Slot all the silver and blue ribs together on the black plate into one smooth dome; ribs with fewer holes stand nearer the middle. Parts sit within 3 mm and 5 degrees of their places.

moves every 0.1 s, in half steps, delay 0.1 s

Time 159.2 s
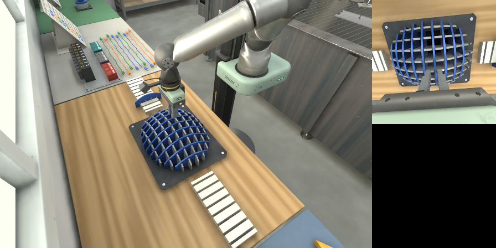C547 R481634387500600499449501586016e564543401

R447522609e438498520
R448526610e434502521
R448528610e431506523
R447528609e428510526
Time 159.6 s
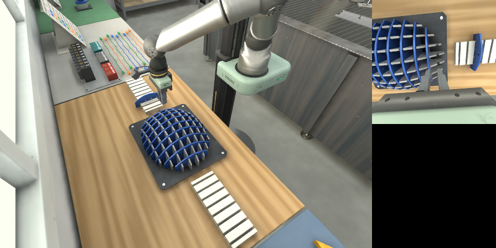C547 R469639412500600499449501586016e551542406

R449528604e428514529
R452528602e429516530
R459524586
R472516557
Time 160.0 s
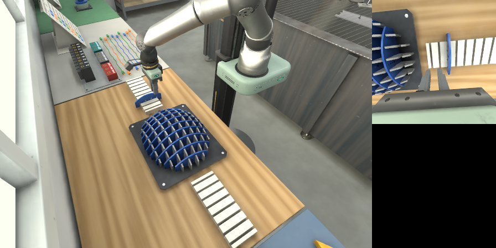C547 R457645436500600499449501586016e534545412

R484508531
R495504512
hold
hold
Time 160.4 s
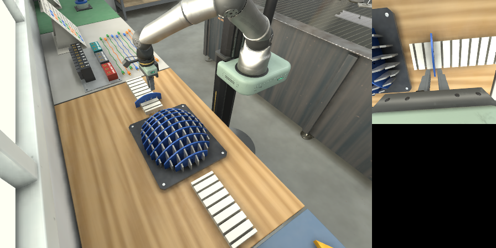C547 R453648444500600499449501586016e527547416

R492508494
R480518488
R473538483
R474552485
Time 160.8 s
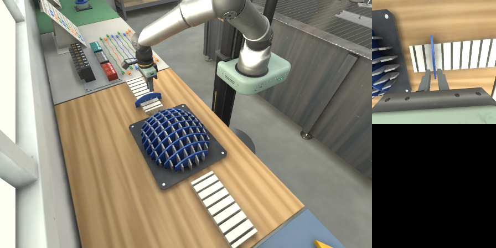C547 R451650443500600500449500586016e526549415

R484548490
R493534498e488524492
R499518498
R499508498500500500484
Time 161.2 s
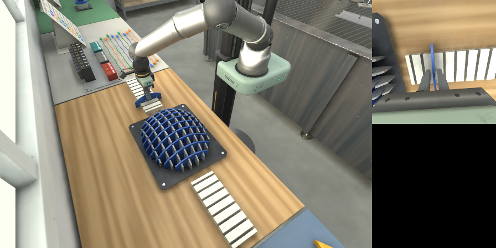C547 R447659441500600500449500586016e521556414

R500502500
hold
hold
R500498500
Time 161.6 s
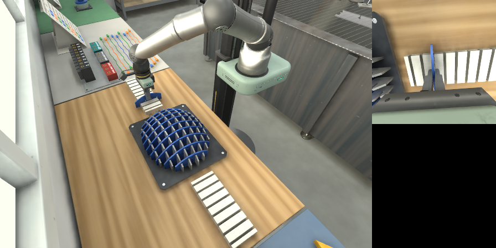C547 R447661440500600500449500586004e520557413

R500486500
R500466500
R503436497
R507416489
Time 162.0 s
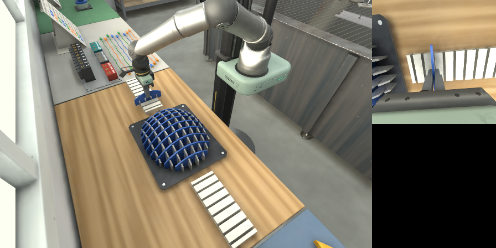C547 R447655440500600500449500586004e522554414

R519414463e552460491
R536426434
R551448408
R557470399e575484469
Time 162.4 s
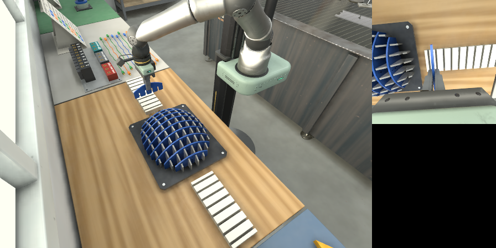C547 R454638430500600500449500586004e533545412

R552494406e561498468
R542516422e544506472
R524532454
R510538481
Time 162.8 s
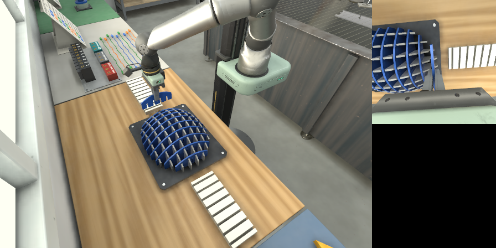C547 R464638411500600500449500586004e547544406

R502524496
R500506500
hold
hold
R500516500
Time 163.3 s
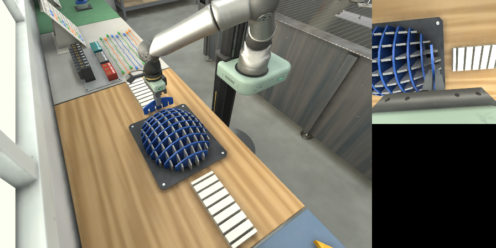C547 R465642409500600500450500586004e547546404

R500532500
R500536500
R500530500
R500530500
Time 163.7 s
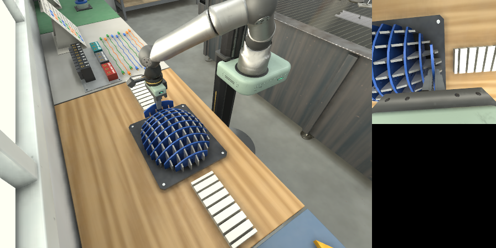C547 R465648409500600500449500586004e545548403

R500530500
R500530500
R500530500e494518489
R500524500
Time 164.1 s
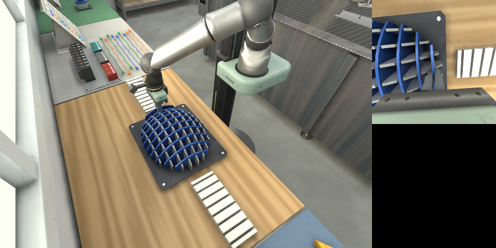C547 R465654409501600500449500586004e543551402

R500516500
R500508500
hold
hold
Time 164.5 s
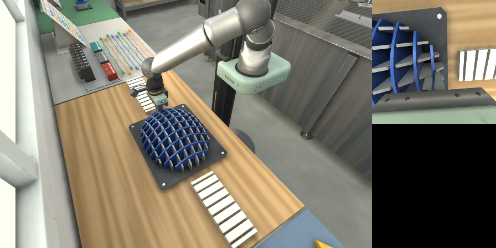C547 R465658409500600500449500586004e542553401

R500500500
hold
hold
hold
R500500500500500500512
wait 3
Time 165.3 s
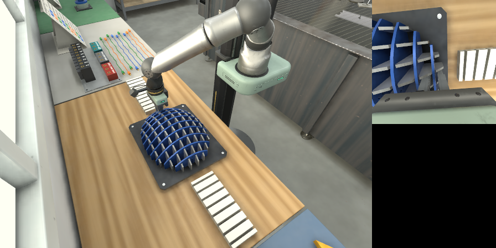C547 R465658409500600500449500586016e542553401

R500494500
R500482500
R500460500
R500428500
R506404498e534458516
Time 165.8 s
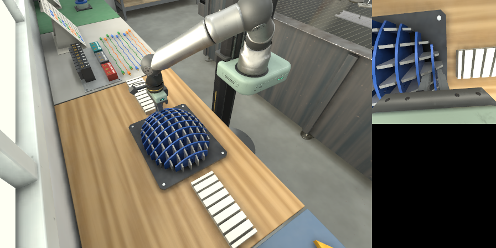C547 R465653409500600500449500586016e543551402

R515392493
R530394483500500500540
R551404474500500500540
R566416464502500499540e578460516
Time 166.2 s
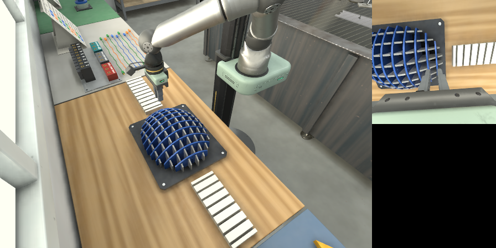C547 R468631408500600499449500586028e553540407

R569424461502500499540e578468516
R561436468502500499540e565472519
R543456480500500500518e544480516
R524476485
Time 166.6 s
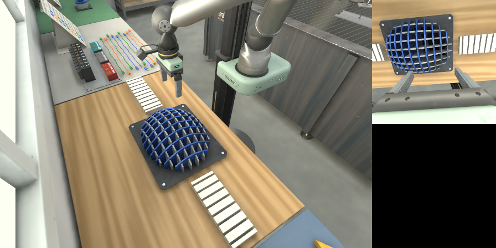C547 R483613400500600500450500586102e570531412

hold
R502498499
hold
hold
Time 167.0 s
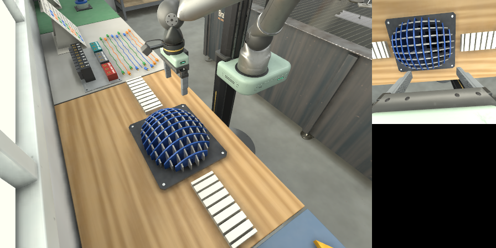C547 R486610398500600500450500586110e573530413

hold
hold
hold
hold
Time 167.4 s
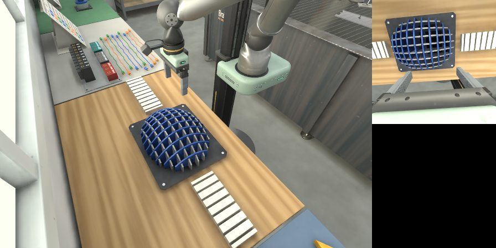C547 R486610398500600500450500586110e573530413

hold
hold
hold
hold
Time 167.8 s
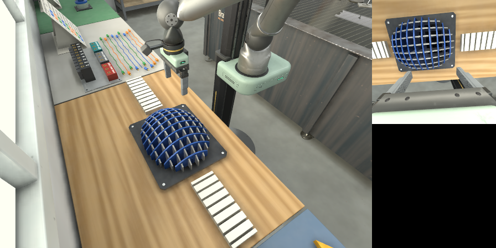C547 R486610398500600500450500586110e573530413

done
